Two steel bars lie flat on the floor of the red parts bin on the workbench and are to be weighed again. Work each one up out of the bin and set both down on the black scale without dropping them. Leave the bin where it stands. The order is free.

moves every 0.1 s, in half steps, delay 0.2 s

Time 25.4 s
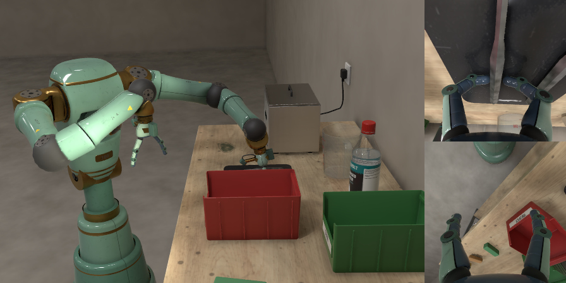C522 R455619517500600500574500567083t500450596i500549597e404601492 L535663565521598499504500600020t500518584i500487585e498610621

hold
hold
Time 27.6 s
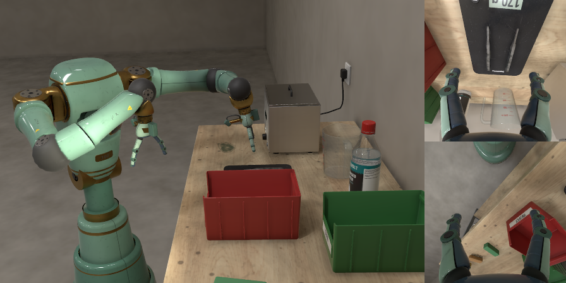C522 R455619517500600500574500567083t500450596i500549597e403601492 L525633569521598499504500600083t500550596i500451597e498599630

hold
hold
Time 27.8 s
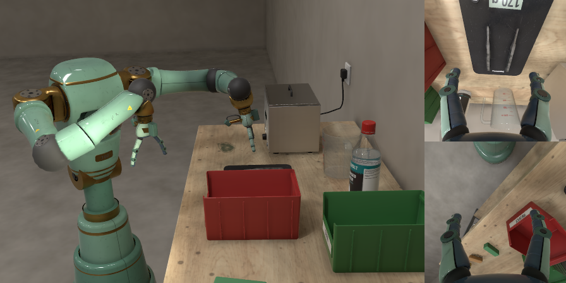C522 R455619517500600500574500567083t500450596i500549597e403601492 L525633569521598499504500600083t500550596i500451597e498599630

done
